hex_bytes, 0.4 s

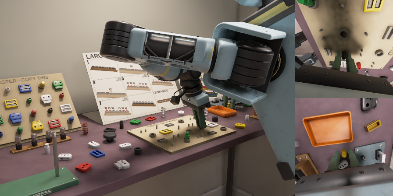R 361 373 1358, 0 100 0, -60 0 80, 28. L 191 365 1077, 27 96 11, -38 0 93, 16. Base. Camera 397, 0 24 97, 100 0 0

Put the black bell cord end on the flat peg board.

800800800800800800BEE8057F983F800800800EB1800800800
